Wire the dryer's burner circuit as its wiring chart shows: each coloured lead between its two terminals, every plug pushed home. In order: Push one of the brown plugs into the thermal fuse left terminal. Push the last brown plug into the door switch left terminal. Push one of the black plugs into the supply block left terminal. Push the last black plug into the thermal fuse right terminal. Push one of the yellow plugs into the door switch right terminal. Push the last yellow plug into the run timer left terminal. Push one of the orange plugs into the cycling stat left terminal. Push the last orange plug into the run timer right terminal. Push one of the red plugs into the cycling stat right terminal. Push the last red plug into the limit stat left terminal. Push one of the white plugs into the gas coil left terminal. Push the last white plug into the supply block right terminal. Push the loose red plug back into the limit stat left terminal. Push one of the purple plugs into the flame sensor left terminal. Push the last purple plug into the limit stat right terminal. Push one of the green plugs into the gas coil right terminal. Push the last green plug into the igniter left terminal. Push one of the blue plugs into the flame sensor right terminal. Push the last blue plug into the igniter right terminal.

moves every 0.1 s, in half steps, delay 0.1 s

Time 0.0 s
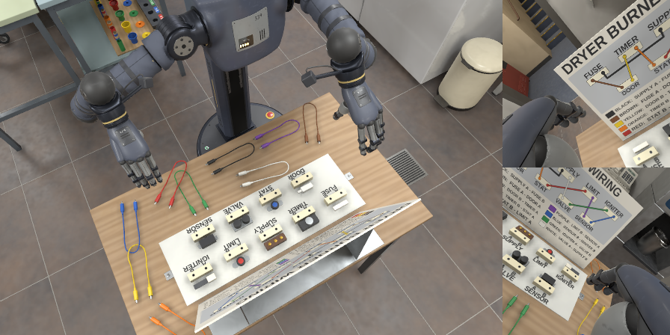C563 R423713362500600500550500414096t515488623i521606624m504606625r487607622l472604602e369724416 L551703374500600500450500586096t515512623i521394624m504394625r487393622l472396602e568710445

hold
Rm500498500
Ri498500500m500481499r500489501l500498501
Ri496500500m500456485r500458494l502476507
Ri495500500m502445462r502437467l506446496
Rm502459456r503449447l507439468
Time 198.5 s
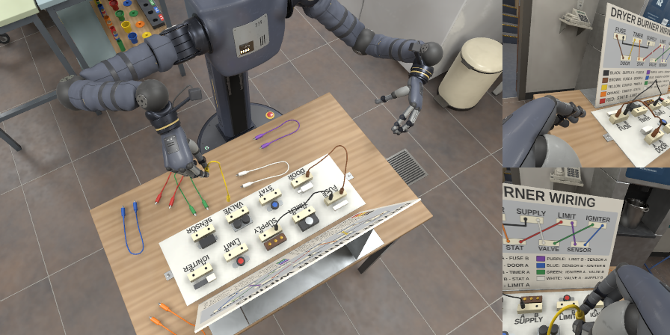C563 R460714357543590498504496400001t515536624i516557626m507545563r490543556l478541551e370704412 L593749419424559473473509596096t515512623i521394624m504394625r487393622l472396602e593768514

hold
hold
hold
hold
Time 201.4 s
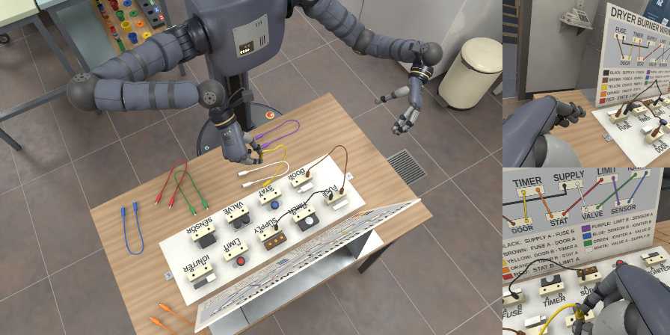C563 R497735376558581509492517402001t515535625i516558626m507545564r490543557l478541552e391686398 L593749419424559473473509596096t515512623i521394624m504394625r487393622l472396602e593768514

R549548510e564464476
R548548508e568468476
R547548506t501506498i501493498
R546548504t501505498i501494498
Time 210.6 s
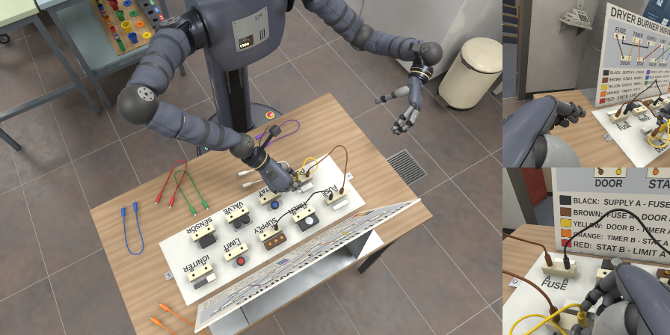C563 R522770376554579529543503410008t515530624i515563625m506544574r490540566l478539560e423682384 L593749420424559473473509596096t515512623i521394624m504394625r487393622l472396602e591764516

hold
hold
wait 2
Rt500505500i501496500
hold
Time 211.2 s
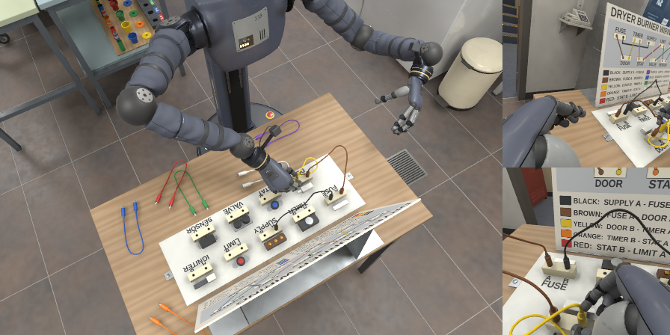C563 R522770376554579529543503410008t515530624i515563625m506544574r490540566l478539560e423683384 L593749420424559473473509596096t515512623i521394624m504394625r487393622l472396602e591764516

Ri501496500
Rt500504500i500496500
Rt500504500i500496500
Rt500503499i500497499m500500499r500500499
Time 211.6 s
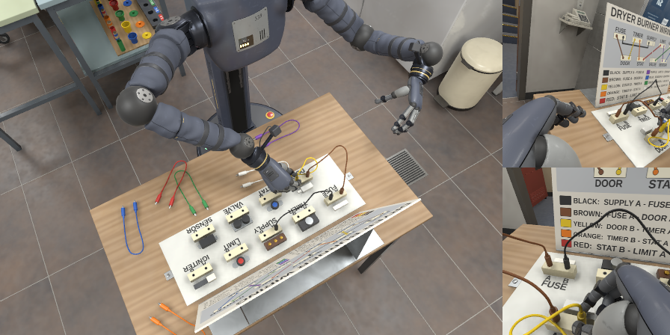C563 R522770376554579529543503410002t515535625i516559626m506544574r490540566l478539560e423683384 L593749420424559473473509596096t515512623i521394624m504394625r487393622l472396602e591764516

Rt500507497i501493497m500500497r500500497l501500497
hold
Rt500509498i501492498m500500497r500500497
Rt501509498m500500497r500500497l501500498
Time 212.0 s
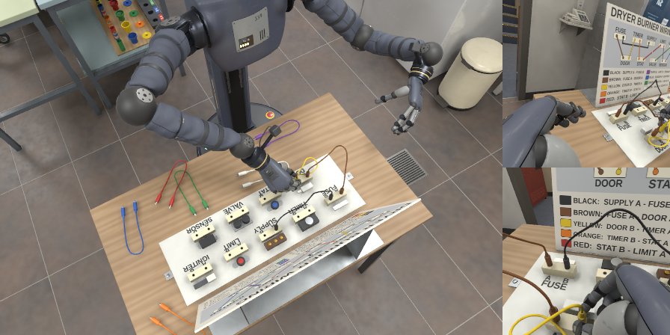C563 R522770376554579529543503410001t515535624i516558625m506544572r490540563l479539557e423683384 L593749420424559473473509596096t515512623i521394624m504394625r487393622l472396602e591764516

Ri501492498m500500497l500500498
Rm500500497r500500497l500500498
Ri502491497m500500497r500500497l500500498
Rm500500497l500501498
Rm500500497r500501497l500501498
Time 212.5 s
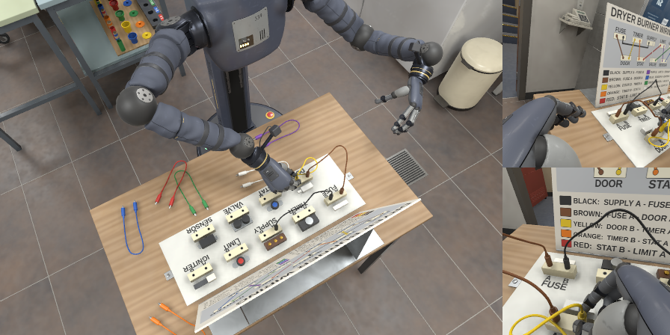C563 R522770376554579529543503410000t515536624i517558626m507544566r490540559l479540553e423683384 L593749420424559473473509596096t515512623i521394624m504394625r487393622l472396602e591764516

Rt500504499i500496499m500500499r500500499l500500499
Rt499500500i499500500m500500502r500500501l500499501
Rt500499500i499502500m500500502
Rt500497500i500503500
Rt500496500i500504500
hold
Rm500500502r500500502l501500502
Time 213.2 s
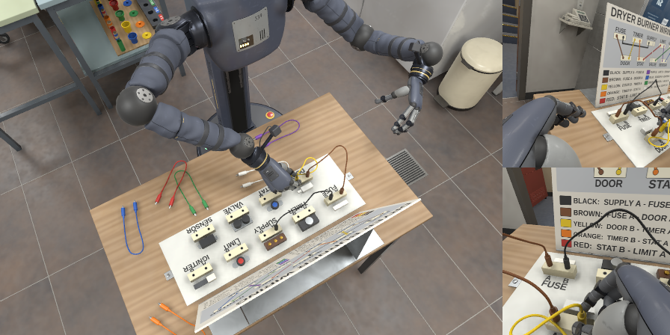C563 R522770376554579529543503410006t515532625i516562626m507544567r490540559l478539554e423683384 L593749420424559473473509596096t515512623i521394624m504394625r487393622l472396602e591764516

Rr500500504l500500504
R497500499m500501503r500500504
R496502497m500500502r500501503l500500503
R496502500m500500502r500500502
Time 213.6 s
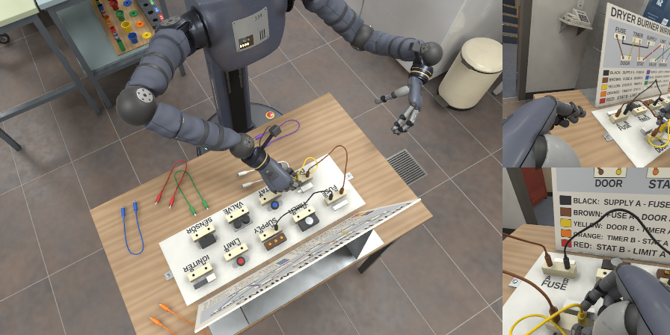C563 R522770376554579529543503410008t515531625i516563626m507545570r490540563l478539558e422683384 L593749420424559473473509596096t515512623i521394624m504394625r487393622l472396602e591764516

R498502501m499500502r500500502
Rm499500502l500500501
Rm500500502
hold
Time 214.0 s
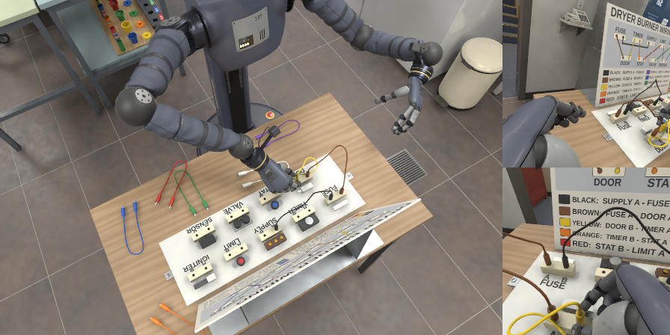C563 R521771376554579529543503410008t515531625i516563626m506544573r490540565l478539559e422683384 L593749420424559473473509596096t515512623i521394624m504394625r487393622l472396602e591764516

Rt500506500i500493500m500499502
hold
Rt500506500i500493500
Rt500502499
Rt500505498i501493497m500500499
